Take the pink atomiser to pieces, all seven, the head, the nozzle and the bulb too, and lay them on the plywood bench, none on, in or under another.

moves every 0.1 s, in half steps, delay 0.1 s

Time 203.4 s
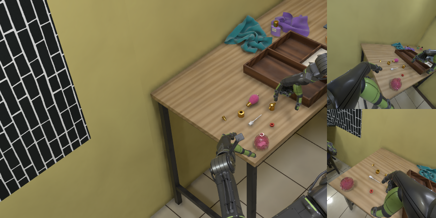C543 R581833600480595476423500564052t515501624i515593626m506543574r490540566l479540560e685796612 L532835551566562542553500415096t515510624i524397625m506396626r490460566l479460559e522816435

R539458494t500491500i500508499 L479464449
R536460495 L480466452t500501500m500499500
R530468495t500494499i501506499 L484470459t500501500
R523474496t500496499i501504499 L487476467
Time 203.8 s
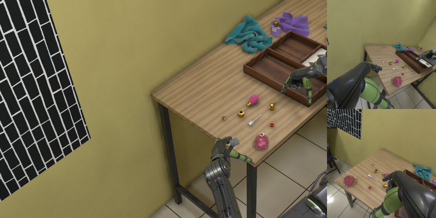C543 R589825599480595476424500564066t515492624i515602625m506543574r490540566l479540560e692792611 L527827540566562542553500415096t515511623i524396625m506395626r490460566l479461559e523807425

R515482499 L493484480
R509488499 L496490488i500498499
hold
hold
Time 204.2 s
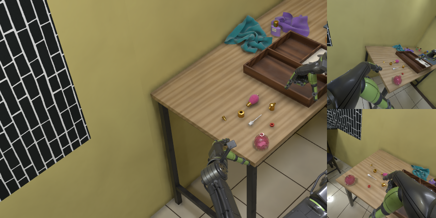C543 R592821599480595476423501564071t515488623i516605624m506543574r490540566l479540560e695790611 L525824535566562542553500415096t515512623i524396625m506394626r490460566l479461559e524801421

R503498499
hold
hold
hold
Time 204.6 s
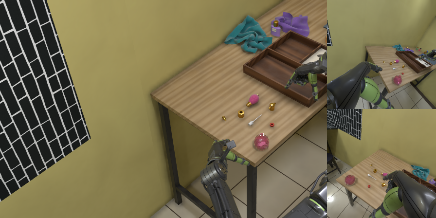C543 R592821599480595475423501564072t515488623i516606624m506543574r490540566l479540560e695790611 L525824534567562542553500415096t515512623i524398626m506394626r490460566l479460559e524801420

hold
hold
hold
hold
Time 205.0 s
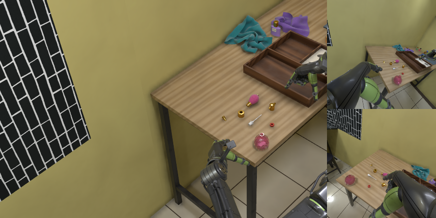C543 R592821599480595475423501564072t515488623i516606624m506543574r490540566l479540560e695790611 L525824534567562542553500415096t515512623i524398626m506394626r490460566l479461559e524801420

done
